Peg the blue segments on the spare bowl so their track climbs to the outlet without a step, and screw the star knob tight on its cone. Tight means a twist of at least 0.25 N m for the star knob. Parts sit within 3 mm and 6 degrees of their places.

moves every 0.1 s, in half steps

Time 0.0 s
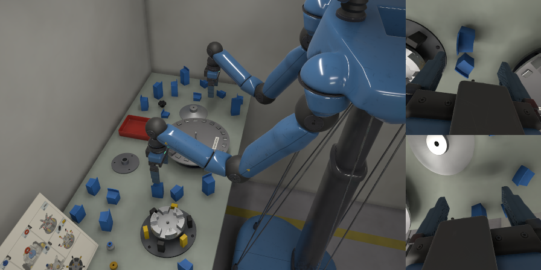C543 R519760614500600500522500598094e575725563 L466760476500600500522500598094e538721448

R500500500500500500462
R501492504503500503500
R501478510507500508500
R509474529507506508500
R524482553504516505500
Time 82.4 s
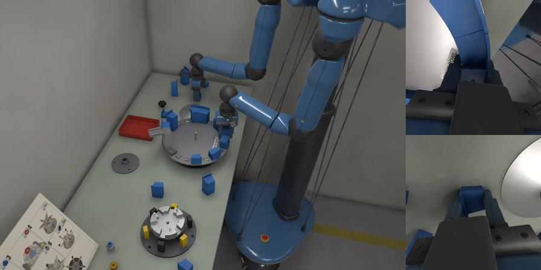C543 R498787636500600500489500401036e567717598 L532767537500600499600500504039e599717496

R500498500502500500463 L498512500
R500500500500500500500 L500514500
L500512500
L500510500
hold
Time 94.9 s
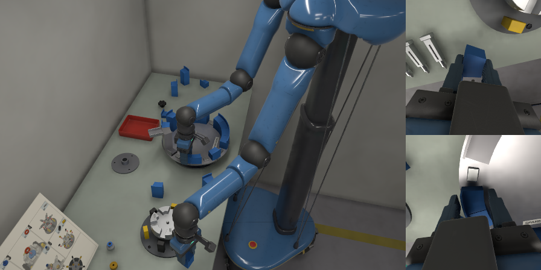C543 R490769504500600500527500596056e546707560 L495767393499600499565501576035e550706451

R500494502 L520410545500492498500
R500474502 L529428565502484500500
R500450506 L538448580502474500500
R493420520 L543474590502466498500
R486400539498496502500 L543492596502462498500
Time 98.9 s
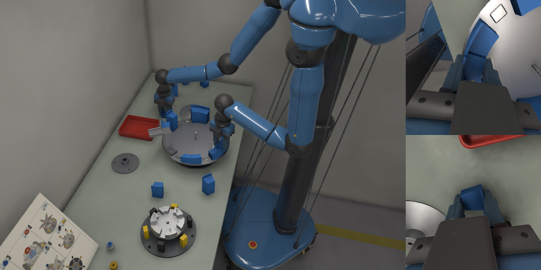C543 R458788600500600500403500523036e534706593 L526763518500600500417500556035e592716474

L500512500
R500500500 L500510500
hold
hold
hold
hold
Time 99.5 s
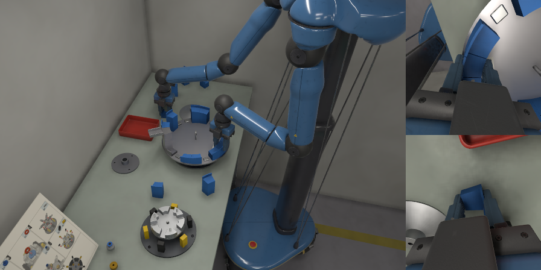C543 R458788600500600500403500523036e534706593 L526764517500600500417500556035e592716474

R500476500 L500504500500500500521
R500448500 L500502500
R500414498 L500500500
R500386496500500500500
R501376486
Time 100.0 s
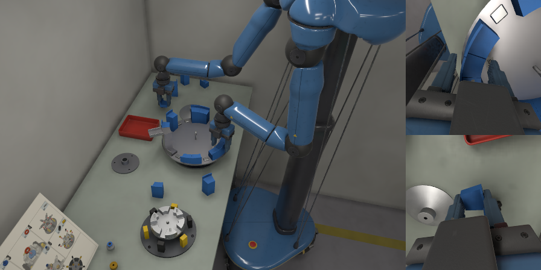C543 R458767599499600500403499523036e538708593 L526764518500600500417500556056e592716474

R505378472500496502500 L502498500
R507390448500488506500 L500486498
R510404423500478508500 L498474494
R515430401500468506500 L493464480
R516454387500460504500 L490460462500504500500
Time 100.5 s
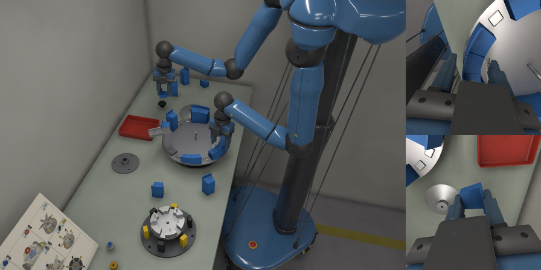C543 R461742579493600500400493504036e540709587 L525758514500600500417500556056e592716474

R518472379500454504500 L483468441500512500500
R520482377500450502500 L476480423500522500500
R520486377500448502500 L474494415500530500500
R520484377500446502500 L473504413498536500500
R520484379500446500500 L473512413498534500500
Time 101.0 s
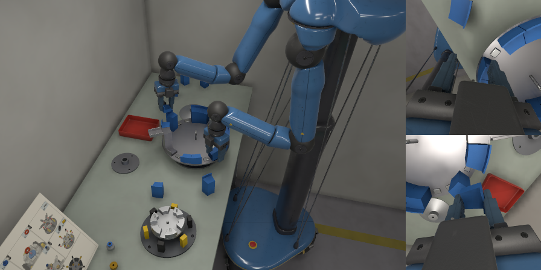C543 R466737546492600498410491456036e540708576 L519755493500600501434499575056e595715479

R518486379500448500500 L474516415498530500500
R520486379500450500500 L476522427498520500500
R520488377502454500500 L481524441498510500500
R520506379504460496500 L490522462
R520530387504466494500 L495518482
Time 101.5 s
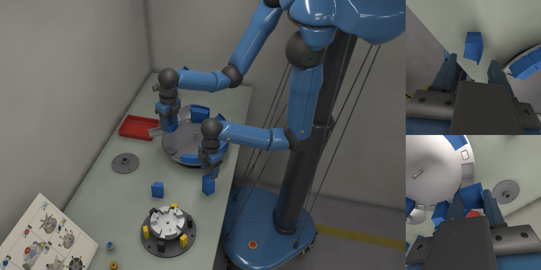C543 R471736512495600498437495422036e536702561 L514761477500600501444500583056e592716483

R517564409504476492500 L498512494
R515592435504486494500
R508606464502494496500
R503604484
R500580496
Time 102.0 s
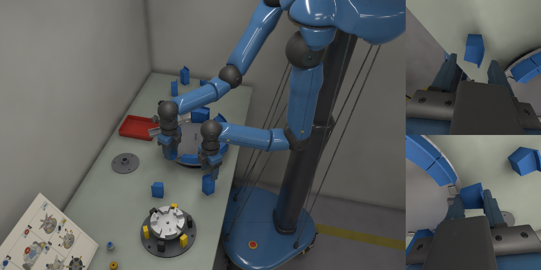C543 R474761499500600500445501416036e534697552 L514762477500600500444500583056e592716483

R500552502
R500524502
R500506502500502500500
hold
R500500500
hold
